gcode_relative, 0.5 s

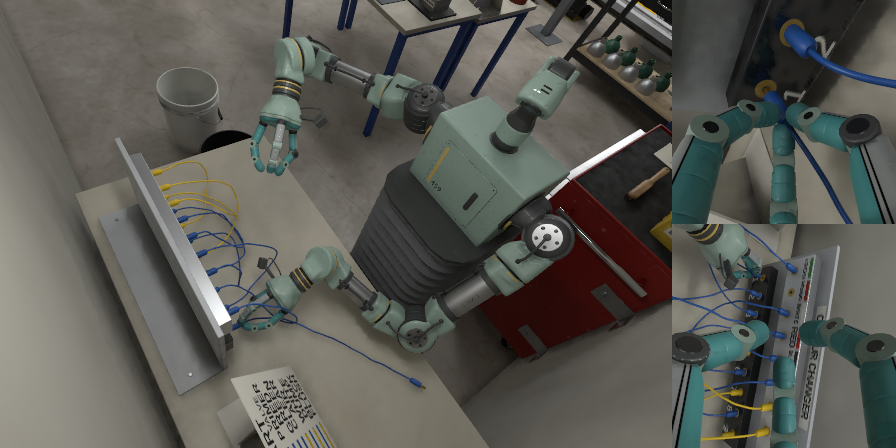R 483 -228 360, 54 61 -58, 82 -23 52, 26, tips 0 -21 147, 19 11 146, -18 10 147. L 638 -36 74, 92 3 -39, -19 -83 -53, 6, tips 0 11 147, 10 -6 147, -9 -5 147. Base. Camera 787 238 1018, -44 -35 -83, -81 55 20

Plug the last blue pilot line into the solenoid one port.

T1 G91 G1 X0.0 Y0.0 Z0.0 A0.0 B0.0 C0.0 S27.0
T2 G91 G1 X2.7 Y0.3 Z5.5 A0.0 B0.0 C0.0 S0.0
T2 M100 (middle) -0.2 0.4 0.9
